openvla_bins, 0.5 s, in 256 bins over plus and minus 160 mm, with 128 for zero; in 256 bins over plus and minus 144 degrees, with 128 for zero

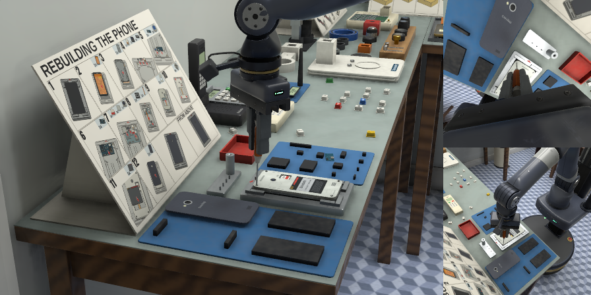R 62 -5 1131, 1 92 39, -50 -33 80, 13. Base. Camera 537, -2 -92 -39

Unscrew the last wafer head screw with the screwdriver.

126 127 129 127 79 107 0 128 128 128
